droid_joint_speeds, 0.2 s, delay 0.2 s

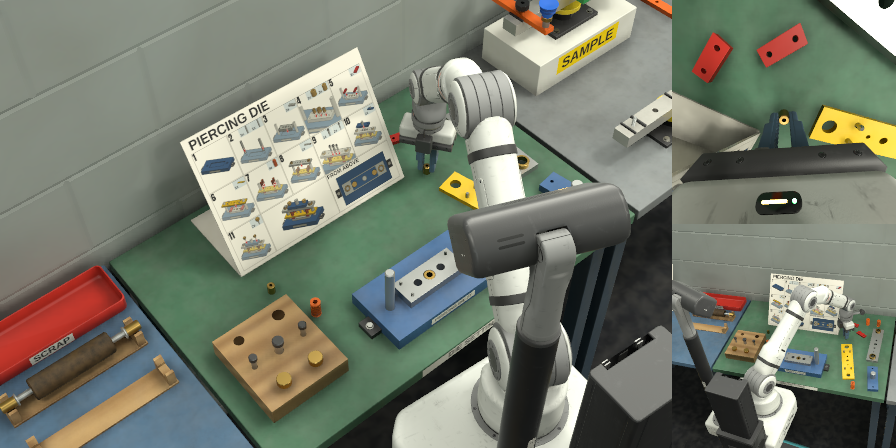R joints 22 45 87 0 48 29, 628 -228 26, 0 0 -100, -78 -62 0, 14. Torso joints 466. Base. Camera -519 674 1556, 56 -33 -76, -55 -83 -5

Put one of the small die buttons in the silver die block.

[0.00, -0.12, 0.04, 0.00, 0.08, 0.00, 0.92, 0.000, 0.000, 0.000, 0.00]
